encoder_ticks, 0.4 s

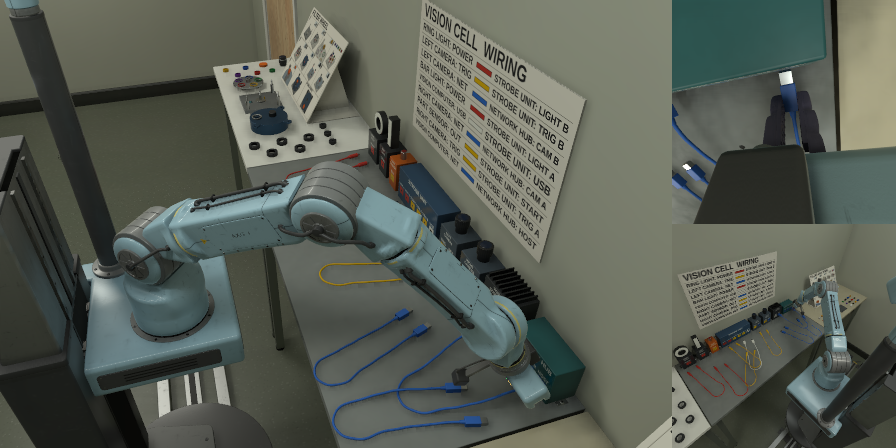R joints 41 57 10 79 12 27 -61, 649 -358 41, 46 0 -89, 0 -100 1, 14. Torso joints 512. Base. Camera 164 -847 863, 22 76 -61, 96 -29 -1
2519,2696,2166,2945,2185,2356,1359,14,512,0,0,2048

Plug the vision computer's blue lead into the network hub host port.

2503,2701,2145,2929,2209,2370,1341,0,512,0,0,2048
